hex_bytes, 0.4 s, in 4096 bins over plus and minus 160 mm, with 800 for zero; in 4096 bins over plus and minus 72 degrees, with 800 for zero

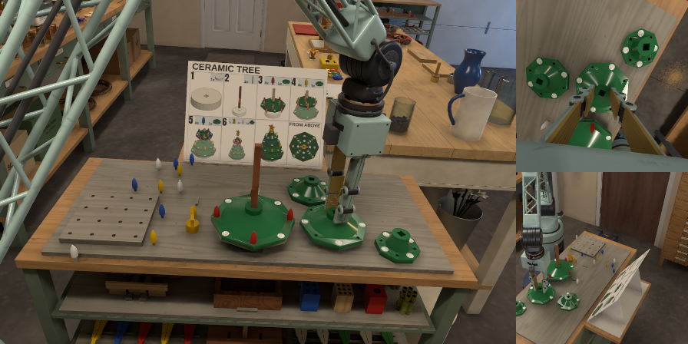R 216 529 730, -1 100 -1, 26 0 -97, 39. Camera 613, 3 52 85, 100 -6 0

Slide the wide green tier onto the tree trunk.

7BF8213E8800800800D62
